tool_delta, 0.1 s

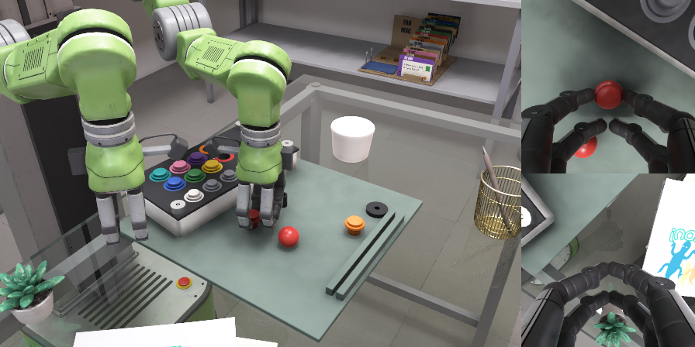R -192 438 529, -3 100 0, 24 1 -97, 0, tips 18 -4 147, 18 6 147, -18 6 146, -18 -5 146. L -9 519 658, 0 100 0, 27 0 96, 28, tips 18 22 146, 18 -22 146, -18 -9 142, -18 9 142. Base. Camera 551, -1 55 84, 100 2 0

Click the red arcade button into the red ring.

R500500500500500500500t500510495i500485493m500487494r500513494 L500500492500500500485t500491497i500513496m500500499r500500499 B500500500
